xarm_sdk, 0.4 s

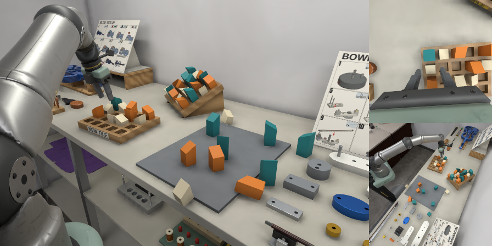R 766 -203 100, 13 -21 -97, -86 -51 0, 50. Base. Camera -256 -128 406, 85 -34 -41, -38 -92 -4
arm.set_servo_cartesian([766.5, -202.8, 100.2, 179.9, -14.4, -59.1])
arm.set_gripper_position(385)
base.move(0.0, 0.0, 0.0)

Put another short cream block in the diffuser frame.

arm.set_servo_cartesian([732.5, -256.9, 137.6, 180.3, -13.6, -62.6])
base.move(0.0, 0.1, 0.0)
